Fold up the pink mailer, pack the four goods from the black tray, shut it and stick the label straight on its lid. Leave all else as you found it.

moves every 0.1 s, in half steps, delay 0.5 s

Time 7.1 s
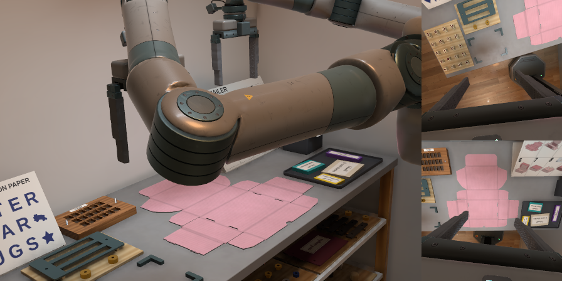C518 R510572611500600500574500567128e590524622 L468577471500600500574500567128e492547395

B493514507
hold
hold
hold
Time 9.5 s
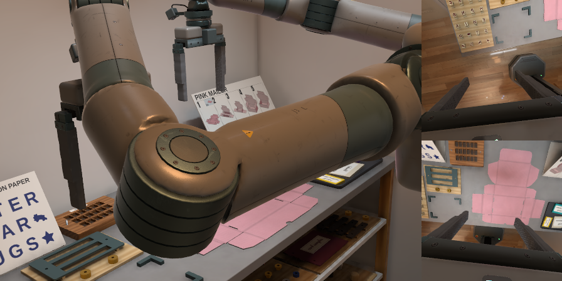C518 R491572577500600500569500573128e572524597 L461577434500600500568500573128e491547364

hold
hold
hold
hold
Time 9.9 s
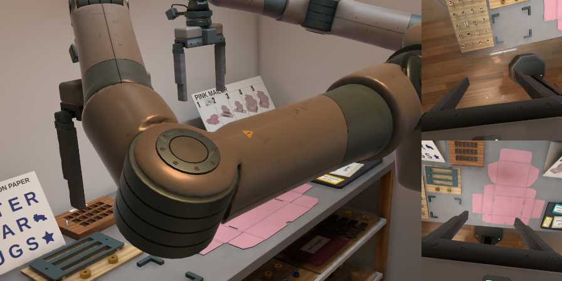C518 R491572577500600500569500573128e572524597 L461577434500600500568500573128e491547364

hold
hold
hold
hold
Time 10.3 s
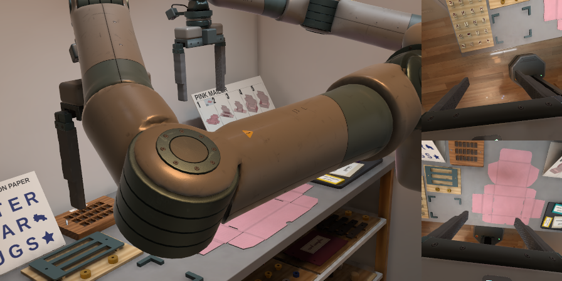C518 R491572577500600500569500573128e572524597 L461577434500600500568500573128e491547364

R504500497
R502502492496502503500
R497504485493504505500
R495506476487508507500e501506503
R491508467484512507500e501508503
R489510457479516509500e503508506
R488510448474518510500e506512510
R487510438469522510500e509514512
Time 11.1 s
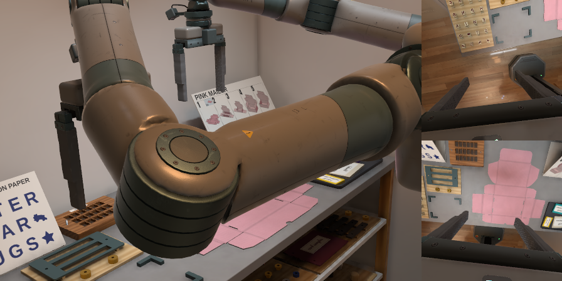C518 R491573576500600499569501572128e572525597 L461577434500600500568500573128e491547364

R487508429465526510500e510518515
R486504419458530509500e509524517
R486498410452532508500e514526519
R486490405445536504500e516528520
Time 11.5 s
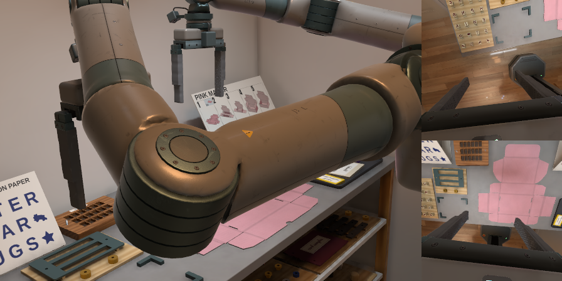C518 R489574571495599490573510567128e573526599 L461577434500600500568500573128e491547364

R488480402440542501500e521526523
R489468400434546495500e523530524
R492458399428550490500e522536526
R494448403422552484500e526536528
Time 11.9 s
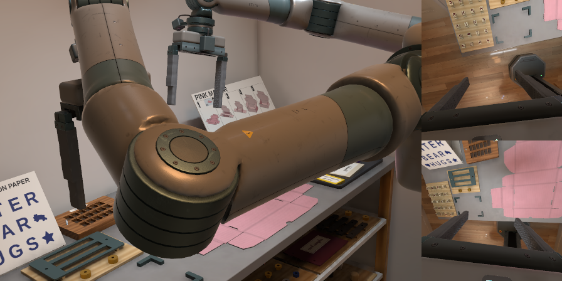C518 R486576559487595472581526552128e576529602 L461577434500600500568500573128e491547364

R495438410417554477500e526538528
R494432421414556470500e530538528
R493424434407556462500e528544527
R491420451404558454500e531546526
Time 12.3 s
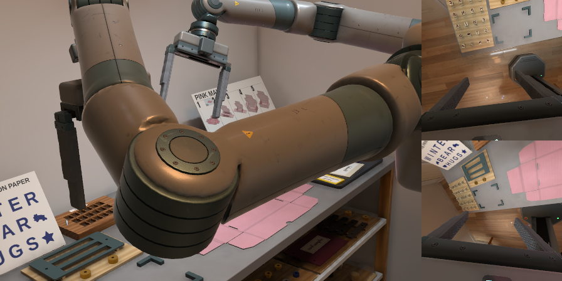C518 R483573543477581447590539520128e579533606 L461577434500600500568500573128e491547364

R487420470399558446500e535546528 Le497498501
R484424489397558438500e534546526
R478432511392556431500e536542527
R469444531390556427500
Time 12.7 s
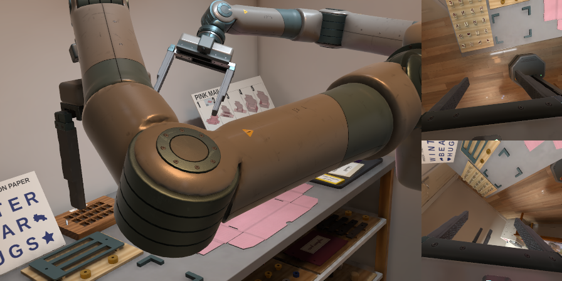C518 R481563528466555424594525475128e584538611 L461577434500600500568500573128e491547364

R459460553388556422500
R447480571387558419500
R440502588387558414500
R439530601387560414500
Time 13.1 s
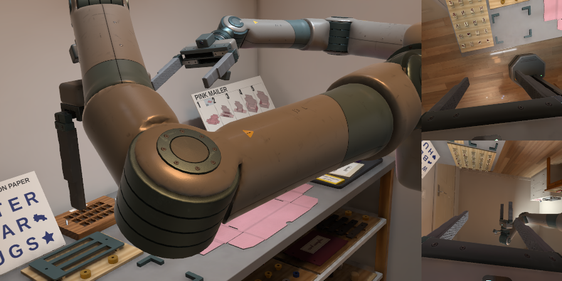C518 R479551523450522416579473446128e591543616 L461577434500600500568500573128e491547364

R445558611388562413500
R456590615392564415500
R473614613395564414500
R492638612401568415500e507508504
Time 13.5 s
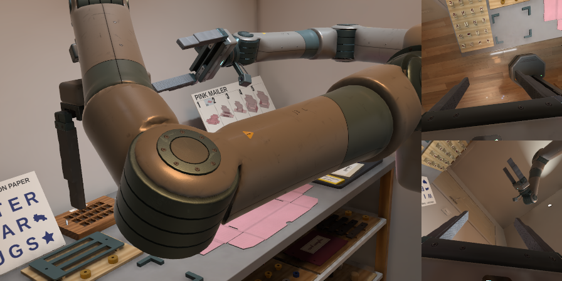C518 R471545532429499430536414464128e595548619 L461577434500600500568500573128e491547364

R511654612404570417500e507500504
R532664612412574419500
R552666609420576421500e505496503
R569664602430576424500e503496502
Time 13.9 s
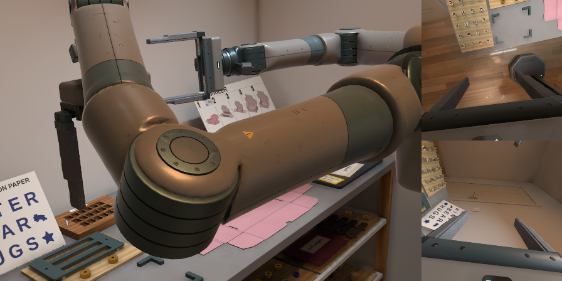C518 R462555550409505459485404522128e597552620 L461577434500600500568500573128e491547364

R584654595440576427500e502494501
R597642584447574431500e500496500
R607628571452572434500e502494501
R616614560459568438500e502494501
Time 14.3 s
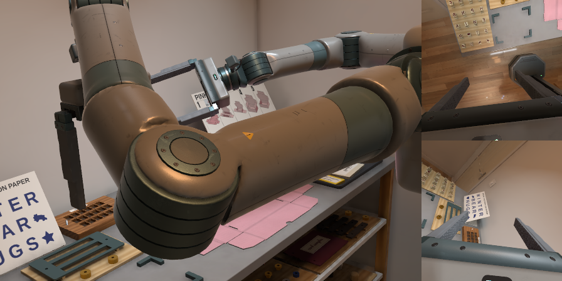C518 R463580568407534486468444577128e599553621 L461577434500600500568500573128e491547364

R620600548464564441500e502494501
R621584542469560444500e503494502
R617570536474556449500e503496502
R612556533478550453500e507496504
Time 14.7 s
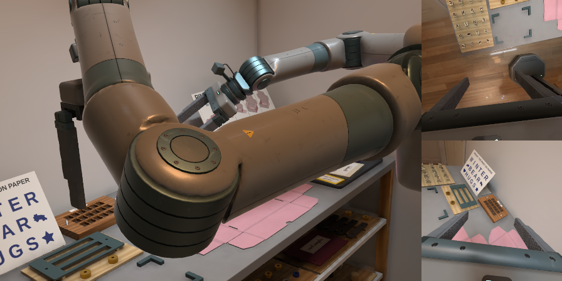C518 R476606583426567504492486599128e601553621 L461577434500600500568500573128e491547364

R605544529482544458500e507496504
R595534528486538463500e507496504
R585524524488534468500e505498503
R573518520491528472500e503500502
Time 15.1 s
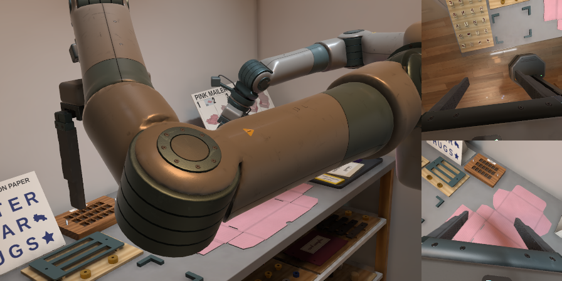C518 R495623591455589509528504596128e602552622 L461577434500600500568500573128e491547363

R560512515492524477500e503498502
R547508510494518483500
R533504507495512488500
R521502503
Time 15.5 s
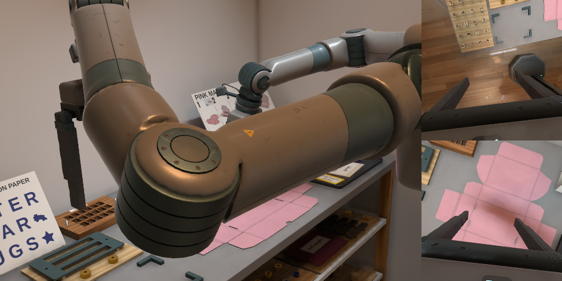C518 R512630596479597508552504585128e604551623 L461577434500600500568500573128e491547364

hold
hold
hold
hold
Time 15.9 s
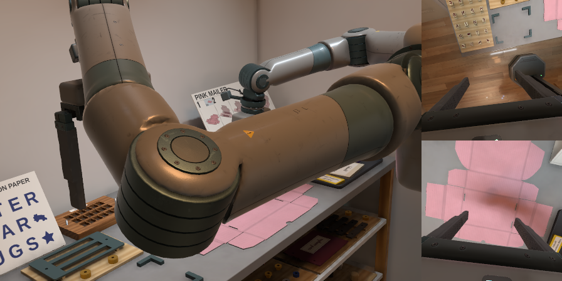C518 R521633599492600505563501577128e606551624 L461577434500600500568500573128e491547364

hold
hold
R504496500
hold
hold
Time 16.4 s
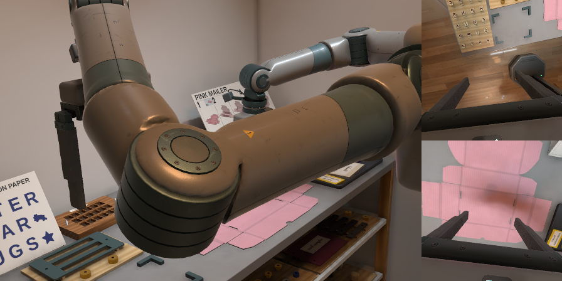C518 R523633599494600505564500576128e606551624 L461577434500600500568500573128e491547364

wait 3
L503500499
L503504499501498498500
L503508499504496497500
L502512501504494497500
L502518501505492496500
L502522501505492496500
L501526503506490494500e502526501
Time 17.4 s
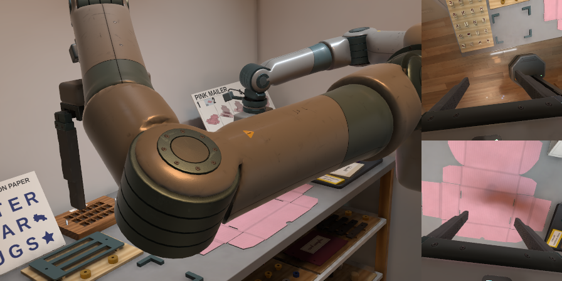C518 R523633599494600505564500576128e606551624 L461578434501600500568500573128e491548364

L501530503507490492500
L501536507508488490500
L501540510510488490500e503538504
L501544514510486490500e502542505
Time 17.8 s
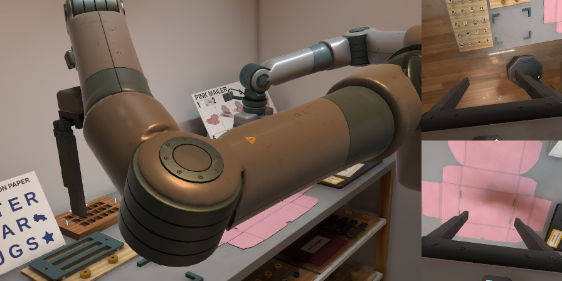C518 R523633599494600505564500576128e606551624 L461581434503600503565496576128e492550363

L501548519511486488500e500548509
L502554524511486488500e500552512
L503558531511486485500e499556513
L505560540512488486500e496556520
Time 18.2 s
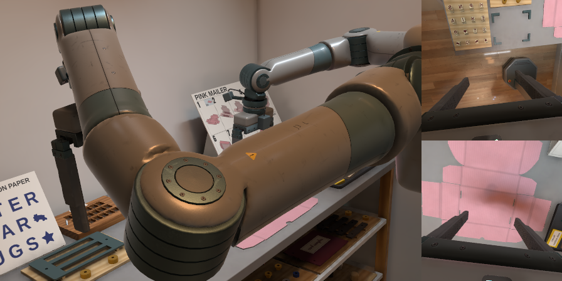C518 R523633599494600505564500576128e606551624 L460586435508599507560490579128e492555363

L506562547511488484500e493558526
L508564555511490484500e490560531
L510566565511490484500e488562539
L513566576511492484500e485562544
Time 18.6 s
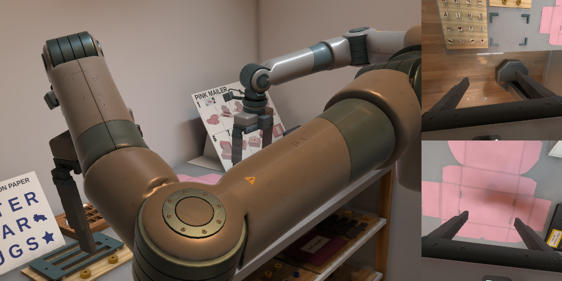C518 R523633599494600505565500576128e606551624 L460595438514598514552480583128e493565364

L515564584511492484500e482564552
L518562595511494484500
L521560601510496483500
L523556611509498484500e473558577
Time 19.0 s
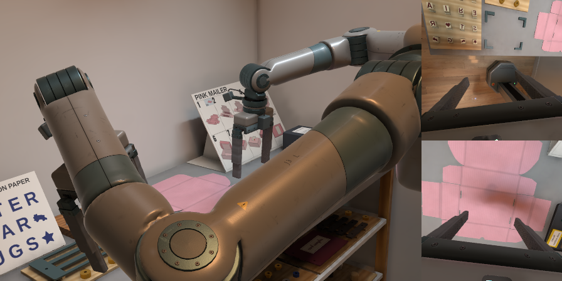C518 R523633599494600505564500576128e606551624 L461606447523595521544470585128e492575369

L528552619508500486500e469552584
L531546625507502488500e466544589
L536540628504504489500e465538595
L537534631503506490500e464530601
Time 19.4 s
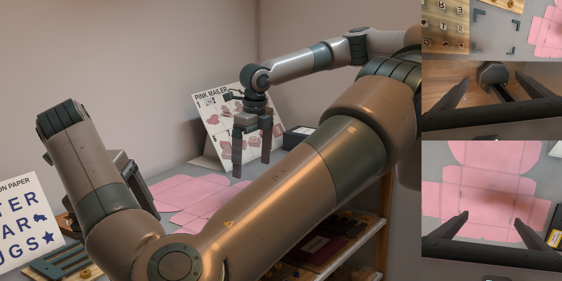C518 R523633599494600505564500576128e606551624 L463617462531591528538461584128e488585378

L541530633502508492500e463522608
L543524632500510496500e464514610
L546520631499510497500e462504614
L548514627497510501500e464494615
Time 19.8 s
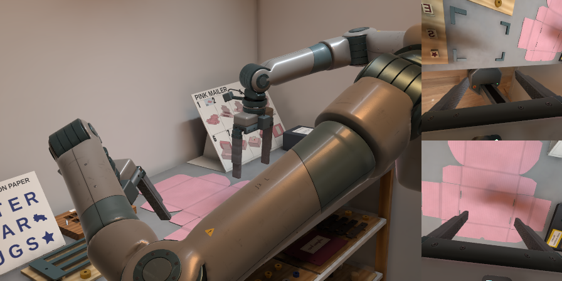C518 R523633599494600505565500576128e606551624 L467626481539587530535456582128e483592392

L548510623495510504500e465486616
L547506618494512506500e467476617
L546504610493512508500e468468615
L541502603491512511500e472460612
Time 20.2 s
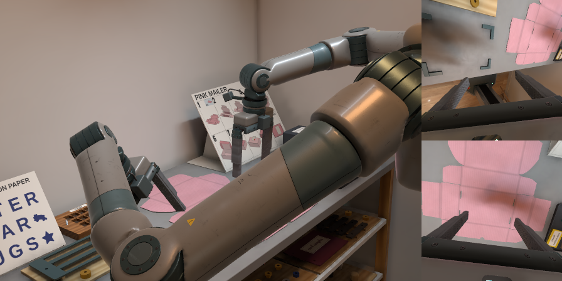C518 R523633599494600505565500576128e606551624 L474631503545585527538454581128e477595409

L538500597492510514500e474454609
L532498586491510516500e478448605
L527496579492510518500e481442599
L523494570491510520500e486440595
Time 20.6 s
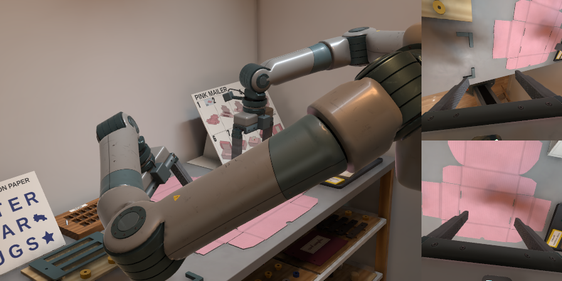C518 R523633599494600505565500576128e606551624 L481633523545587521544458580128e471592428

L517494564491508520500e490438593
L512494557490508522500e493436586
L504492550492506523500e496434578
L498492545492506523500e499434572
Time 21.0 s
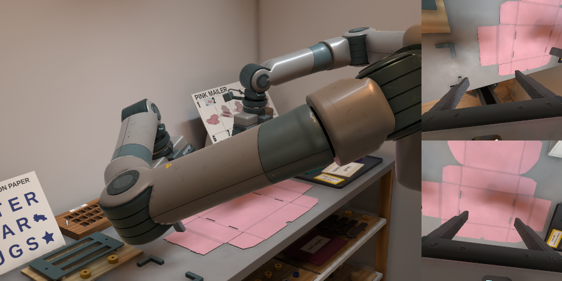C518 R523633599494600505565500576128e606551624 L487633538538591513552467579128e467584445

L493490537494504524500e501438564
L489490533494504524500e503438561
L486488529495502522500e505444553
L484488525494502519500e507446550
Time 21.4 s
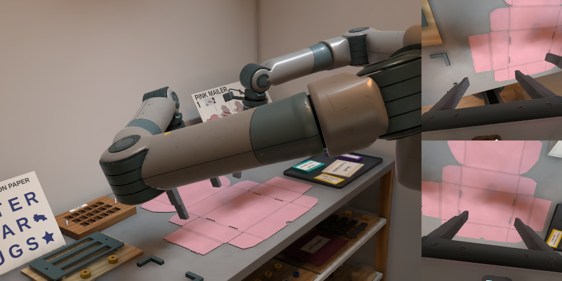C518 R523633599494600505564500576128e606551624 L489633548528596506559478577128e466573459

L484486521494502519500e508452543
L483486518495502518500e508454539
L483488514497500517500e507456536
L484488512498500515500e508464532
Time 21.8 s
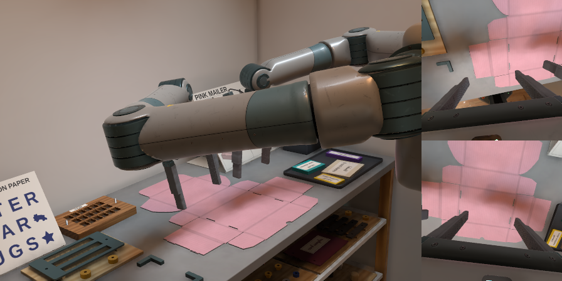C518 R523633599494600505564500576128e606551624 L487632554515599502563489577128e466563469

L486490508498500512500e507470524
L490490506e506480517
L494492503499500506500
L495494502
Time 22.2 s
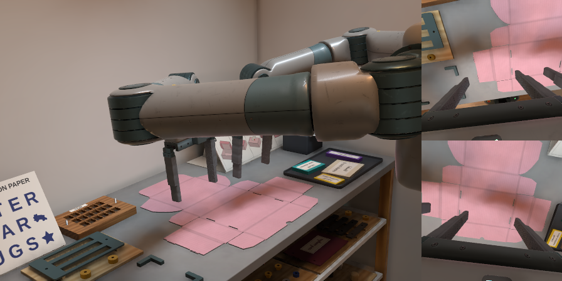C518 R523633599494600505564500576128e606551624 L484630558505600499565498576128e467554475

hold
hold
hold
hold
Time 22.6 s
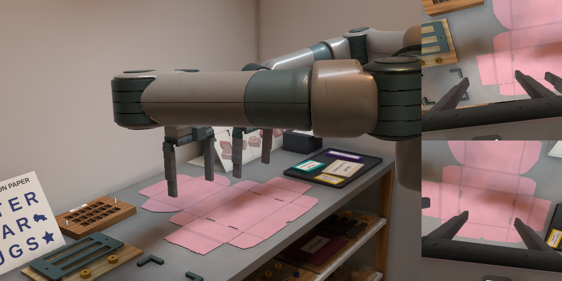C518 R523633599494600505565500576128e606550624 L482628559499600497565502576128e468550477

hold
hold
L504496497
hold
L504496497
L502496497
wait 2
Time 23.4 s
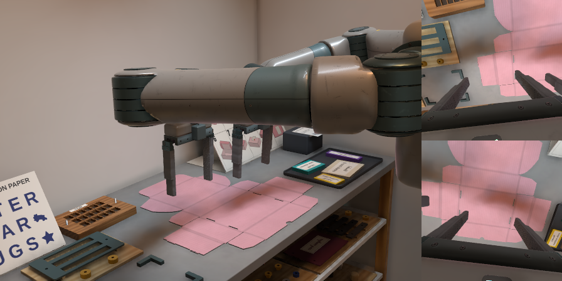C518 R523633599494600505564500576128e606550624 L481628559498600497564503576128e468550478

R503504499 L499504502
R502532501 L483530514
R502568501 L467562530500500500460
R500596500 L452586542500500500460
R499610497 L446594548499500502460
R499614497e485564482 L444596547501500503460
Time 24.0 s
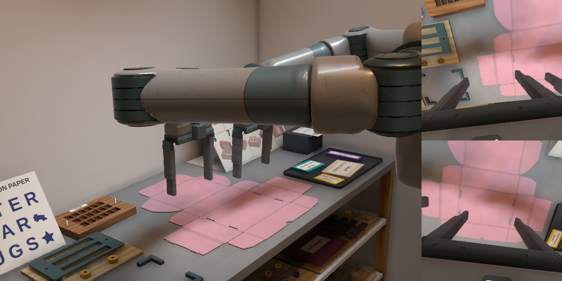C518 R523633599494600505564500576128e606550624 L481628559498600497564503576128e468549478

R500608496500500500500 L448598544501500503460
R503584495 L455604539502500501460
R505558496 L464604535502500501464e550566558
R504536497 L479582525e542552548
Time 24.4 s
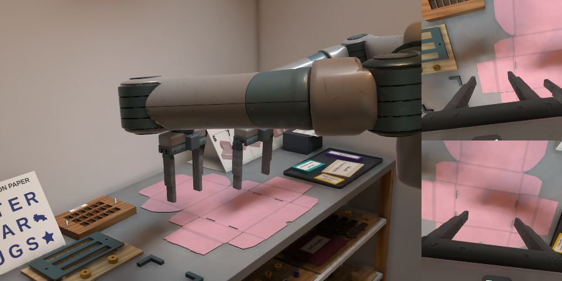C518 R523646600495600504564500576128e605559623 L474640565499600497564503577076e471557483

R503522499 L491552516e529528530
R503522499 L501522510e518514521
L506508510
L508502511
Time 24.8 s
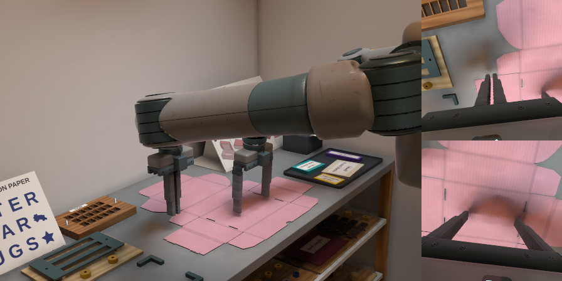C518 R523662599495600504564500576128e604567620 L467657572499600496564503577000e477567492

L508498511
L507488508
L505478507
L505468507504502497500
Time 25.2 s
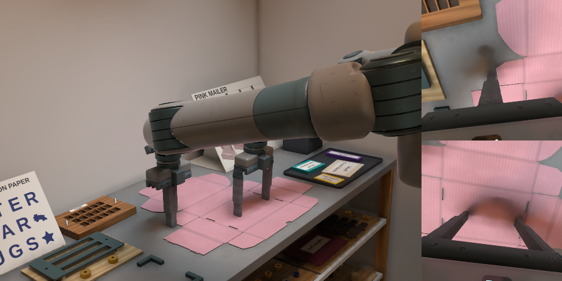C518 R523662599495600505564500576128e603568620 L466663574498600497564503576000e481570496

L508462511507500495500
L510458515513500489500
L516454520519500486500
L523452529525500480500
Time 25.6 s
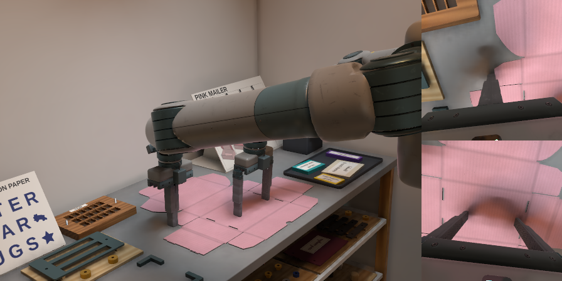C518 R523662599495600504564500576128e603568620 L466662575498600497564504577000e481570497

L531454538530500475500
L544470552530500475500
L555490565524500481500
L561502571516500488500e524516539
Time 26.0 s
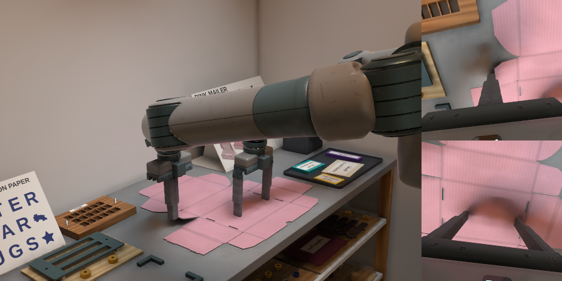C518 R523662599495600504565500576128e603568620 L467656576502600502564497577000e478568494

L561504571
L555516565
L551530560
L542548548
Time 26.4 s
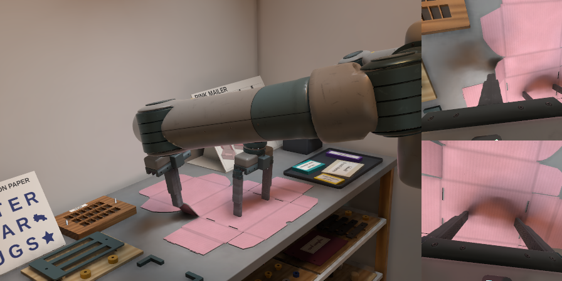C518 R523662599495600504565500576128e603568620 L473650583514598517563478575000e476569490

L532556534
L521544521500500500500
L508522507
L497482494
